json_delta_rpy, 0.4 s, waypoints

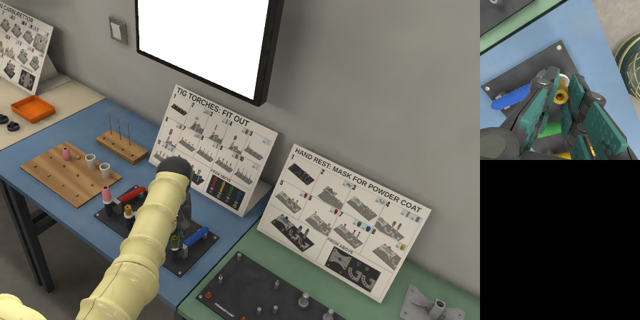R 564 -518 118, -1 -1 -100, -70 71 0, 14. Base. Camera 21 -1010 1026, 66 39 -64, 57 -81 10

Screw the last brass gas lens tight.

{"arm": {"position": {"x": 0.0, "y": 0.4, "z": 0.5}, "grip": 0.22}}
